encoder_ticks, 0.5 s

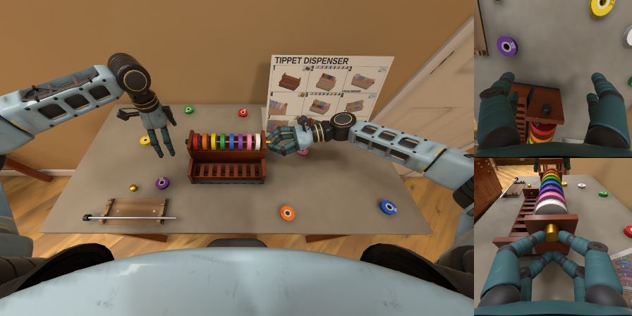R joints 65 62 -87 95 149 -51 -4, 464 -124 85, 1 91 -42, 100 -1 -1, 15, tips 19 -17 130, 19 14 130, -19 4 130, -19 -5 130. L joints 88 57 -88 107 89 -90 -121, 465 238 121, 0 0 -100, 99 16 0, 112, tips 19 65 131, 19 -65 131, -19 -65 131, -19 65 131. Torso joints 707. Base. Head 0 58. Camera 122 1 542, 53 0 -85, 0 -100 0
2782,2756,1056,3129,3742,1470,2002,15,19,-17,130,19,14,130,-19,4,130,-19,-5,130,3053,2698,1042,3261,3062,1024,671,112,19,65,131,19,-65,131,-19,-65,131,-19,65,131,707,0,0,2048,2049,2709

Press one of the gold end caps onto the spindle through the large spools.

2781,2758,1057,3128,3743,1468,2000,0,19,7,118,19,-24,102,-19,-33,100,-19,32,100,3040,2734,1059,3243,3060,1038,894,87,19,51,135,19,-44,136,-19,-44,136,-19,44,136,707,0,0,2048,2049,2709
